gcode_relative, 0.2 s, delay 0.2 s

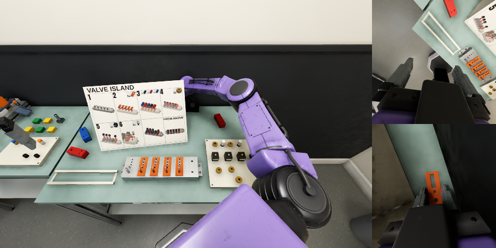R 698 -322 18, 36 40 -85, 74 -67 0, 33. L 513 225 295, 0 0 -100, 0 -100 0, 94. Base. Head -34 49. Camera 113 -44 606, 55 -37 -75, -56 -83 0

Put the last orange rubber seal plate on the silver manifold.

T1 G91 G1 X0.2 Y-0.2 Z0.9 A0.2 B0.0 C0.0 S28.8
